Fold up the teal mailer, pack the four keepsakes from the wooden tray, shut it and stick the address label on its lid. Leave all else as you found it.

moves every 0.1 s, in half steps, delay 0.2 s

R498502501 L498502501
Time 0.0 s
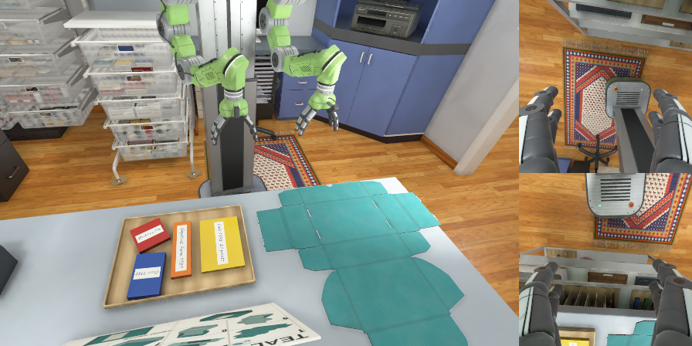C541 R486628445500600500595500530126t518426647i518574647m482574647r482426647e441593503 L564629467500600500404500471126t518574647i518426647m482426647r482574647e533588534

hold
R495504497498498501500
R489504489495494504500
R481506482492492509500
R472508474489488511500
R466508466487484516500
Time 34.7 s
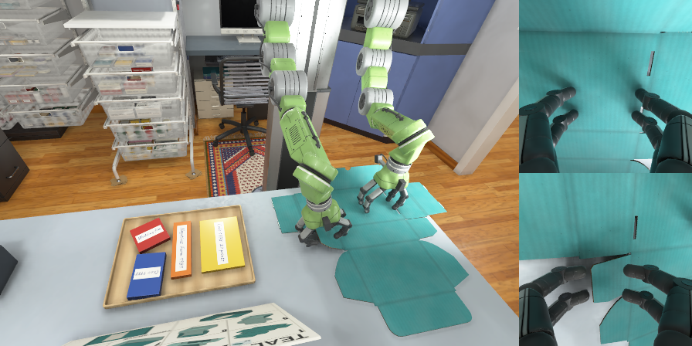C541 R554650355529596505594470518044t518470630i518530631m482530631r482470631e526575427 L604650387499600499598501517081t518548646i518451646m482452646r482548646e611600464

R538490506
R534474504498500501500
R534462504500500503500
R537458504500500503500 Li500502502
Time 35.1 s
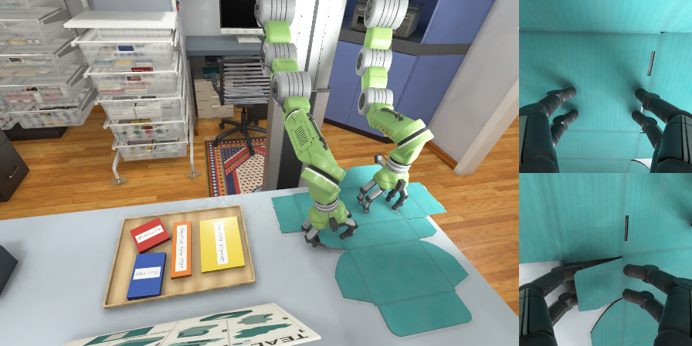C541 R559651356528596505594471518044t518469630i518530631m482530631r482470631e529576427 L604650387500600499598500517080t518548646i518452646m482452646r482548647e611600464

R542464505500498503500
R548476506500498503500
R556490510
R556498510r500501499
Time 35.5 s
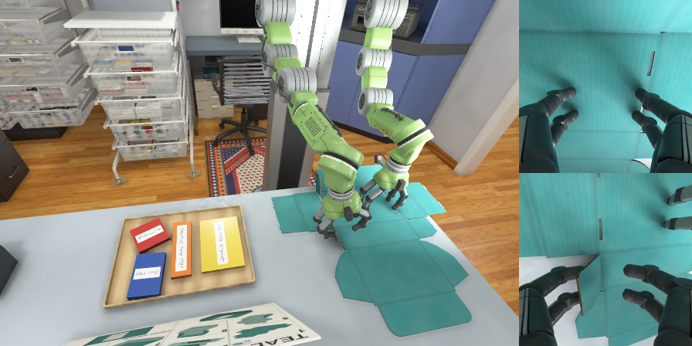C541 R567642358527596504594473518045t518469630i518530631m482530631r482469631e533573429 L604650387500600499598500517081t518548646i518451646m482452646r482548647e611600464

R554506511 Li500503502
R552520508 L501538507
R547538509
R542542502
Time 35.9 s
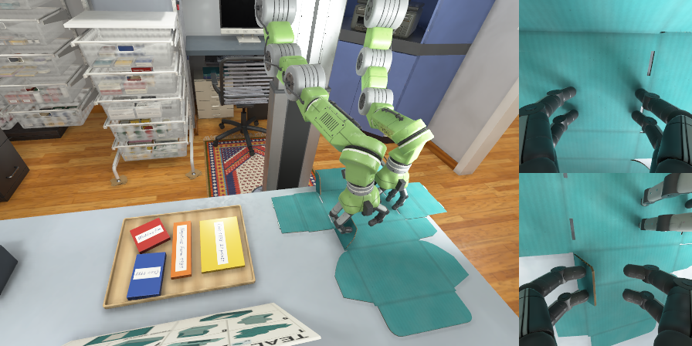C541 R578640360526597504595474519045t518469630i518530631m482530631r482470630e538571430 L604650387500600499598501517081t518548646i518451647m482452646r482548647e611600464

R536550500 L501536507
R526542500r500500501
R512526499 Li500503501
R498496497 L502538509
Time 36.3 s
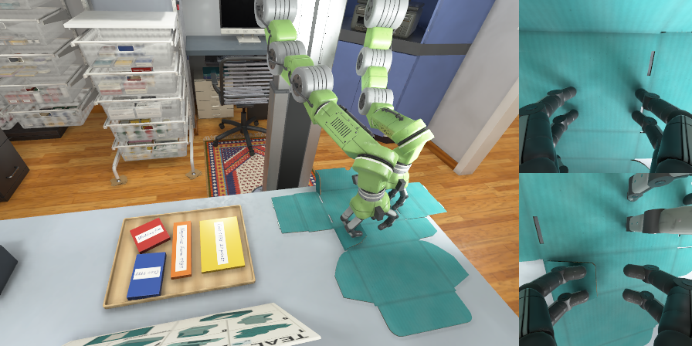C541 R586647361526597505595474519044t518469630i518530631m482530631r482470630e543572428 L604650387499600499598501517080t518548646i518452647m482452646r482548647e611600464

R484464492 Lr500497501
R471446489 L501536507
R459444489e475490507
R443444496e469498512
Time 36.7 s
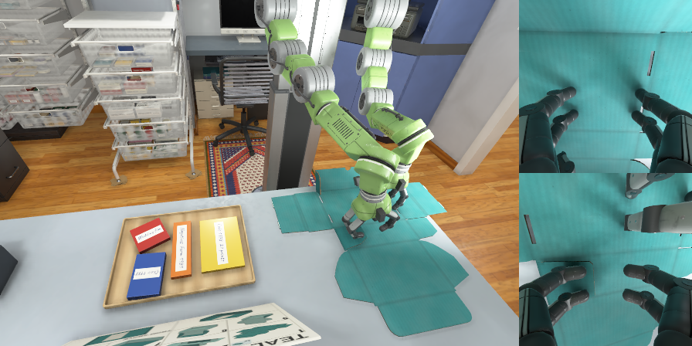C541 R587645361526597504595474519044t518470630i518530631m482530631r482470631e543571428 L604650387500600499598501517081t518548646i518451646m482452646r482548647e611600464

R430444502e461494518 Le499510506
R415466518502500499500e452510530 Lr500497502
R402498534e447526542 L502536509e501512507
R397512538503500498500 Le499512506
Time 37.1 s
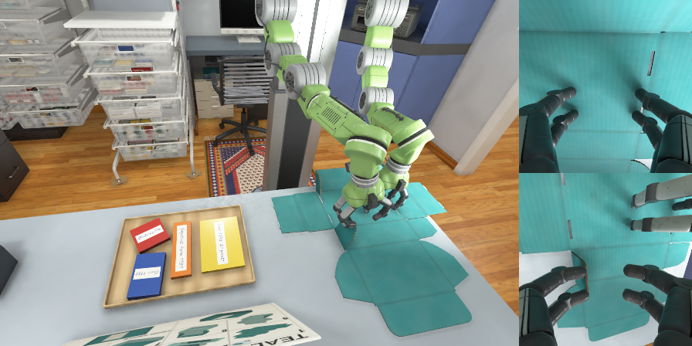C541 R578634360526596504595474519044t518470630i518530631m482530631r482469631e537570431 L604650387499600499599501517080t518548646i518452646m482452646r482548646e611599464

R397518540503500498500
R401524539503500498500 Li500504502
R407530537
R412546531
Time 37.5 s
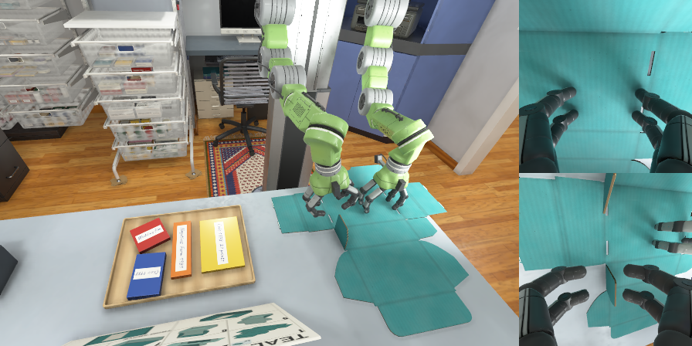C541 R558632367528596504594472519044t518470630i518530631m482530631r482469631e526577441 L604650387500600499599501517080t518548646i518452646m482452646r482548646e611600464

R419562526
R425572521
R429576520
R447560516
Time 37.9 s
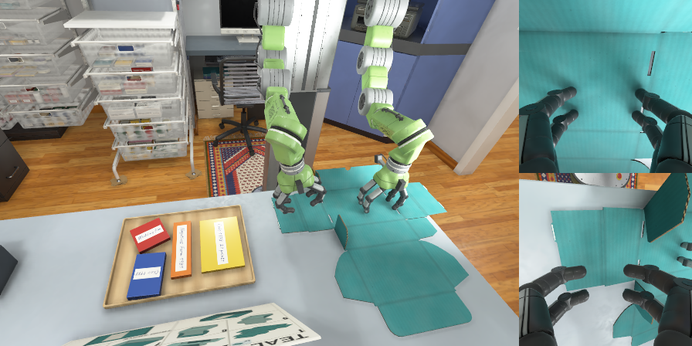C541 R539638374529596504594471518044t518470630i518530631m482530631r482469631e518583449 L604650387499600499598501517080t518548646i518452647m482452646r482548647e611600464

R476532509500500500500
Li500503501r500496501
hold
R503506498
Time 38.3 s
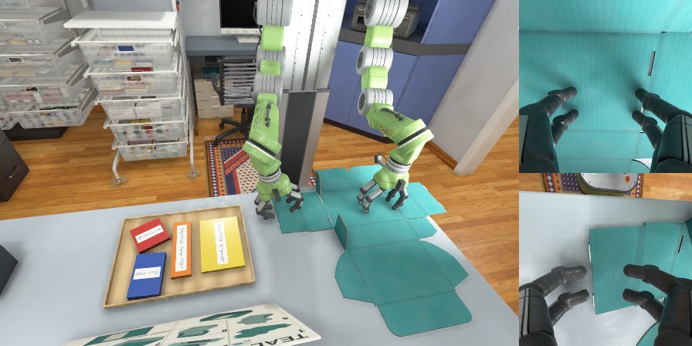C541 R526650378530595505594470519044t518470630i518530631m482530631r482469631e514588452 L604650387499600499598501517080t518548646i518452647m482452646r482549647e611600464

hold
hold
R501508492
R502512486501500502500 Lr500496502
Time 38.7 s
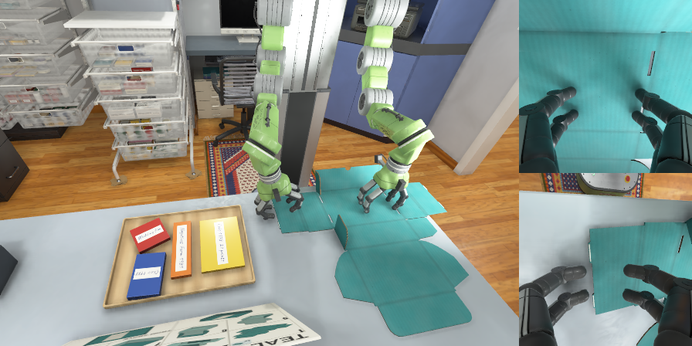C541 R526650378529595505594470519044t518470630i518530631m482530631r482469631e514588452 L604650387499600499598501517080t518548646i518452646m482452646r482548646e611600464

R506516488 L502538509
R511520494
R516516500
R518510501
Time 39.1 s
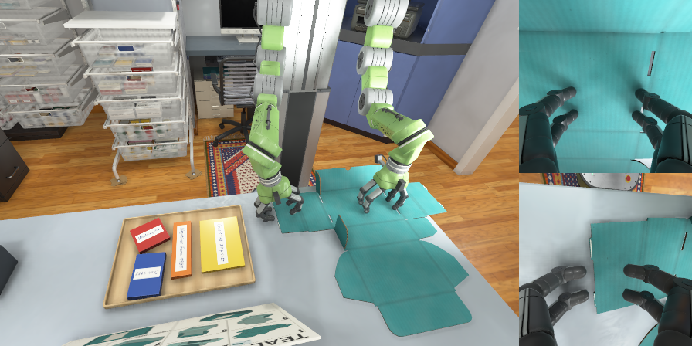C541 R526651376529596505594471518044t518470630i518530631m482530631r482469631e514587450 L604650387500600499598501517080t518548646i518452646m482452646r482548646e611600464

R520510500
R519510498t500500501
R513504497
R509498498r500503500
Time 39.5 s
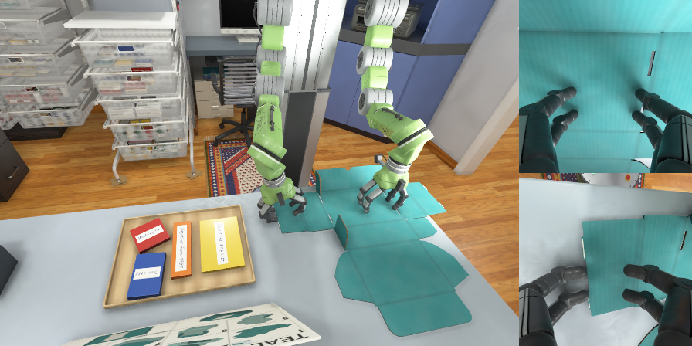C541 R529652377528596505594471518045t518469630i518530631m482530631r482468631e515588450 L604650387500600499598501517080t518548646i518452646m482452646r482548647e611600464

R508492497r500505499 Lr500495501
R508486497r500506498 Li500503502
R509484498r500508498
R510482500r500509497
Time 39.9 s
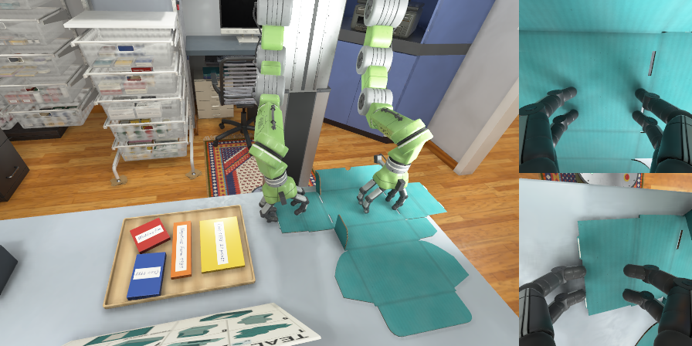C541 R529651377528596505594471518045t518469631i518530631m482530631r482465632e515587450 L604650387500600498598500517080t518548646i518452646m482452646r482549647e611600464

R513478500 L502536509
R517476502r500510497 Lr500494501
R521476501r500511497
R524476501r500512497 Li500502502r500493502
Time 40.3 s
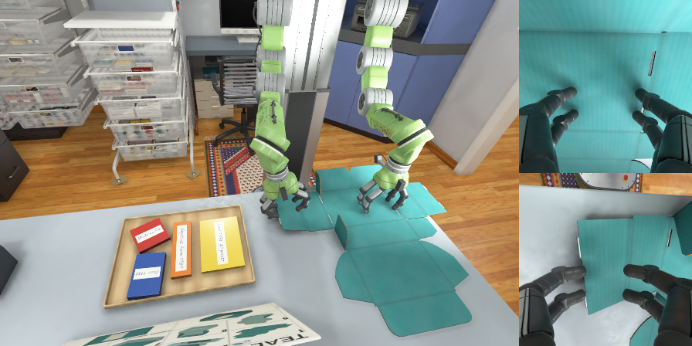C541 R530646377528596505594471518044t518469631i518530631m482530631r482465631e516585450 L604650387500600499598501517080t518548646i518452646m482452646r482549646e611600464

R527478502r500512497
R531480504r500512498
R534484504r500511498 Li500502502r500493502
R534486504r500510499
